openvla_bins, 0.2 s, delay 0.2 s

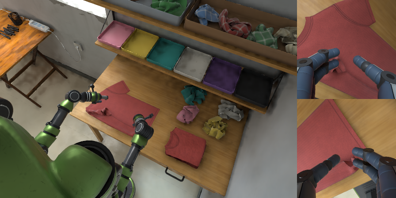R -37 154 1206, 10 22 97, 53 81 -23, 22, tips 0 -20 145, 12 19 146, -12 18 146. L -309 2 1287, 25 11 96, 96 -15 -23, 25, tips 0 21 145, 12 -21 147, -12 -21 146. Base. Camera 2017, 1 -50 -86

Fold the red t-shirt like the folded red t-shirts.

120 137 117 143 139 146 45 128 128 128 128 128 128 128 128 128 122 139 115 138 132 108 59 128 128 128 128 128 128 128 128 128 128 128 128
